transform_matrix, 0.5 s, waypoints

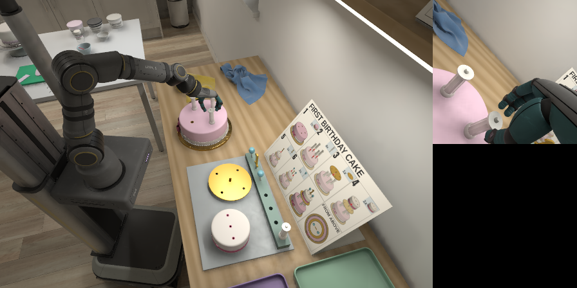R 415 290 173, 4 -2 -100, 95 32 3, 33, tips 13 17 105, 18 63 105, 3 62 106. Base. Camera 560 -465 882, -11 63 -77, 99 12 -4
matrix: -0.315 0.948 0.041 0.415 0.949 0.316 -0.018 0.290 -0.030 0.033 -0.999 0.173; gripper: 0.033; thumb: 0.013 0.017 0.105; index: 0.018 0.063 0.105; middle: 0.003 0.062 0.106
base: 0.000 0.000 0.000

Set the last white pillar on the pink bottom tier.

matrix: -0.290 0.956 0.047 0.520 0.957 0.291 -0.012 0.132 -0.025 0.041 -0.999 0.184; gripper: 0.036; thumb: 0.012 0.015 0.105; index: 0.018 0.064 0.105; middle: 0.003 0.063 0.106
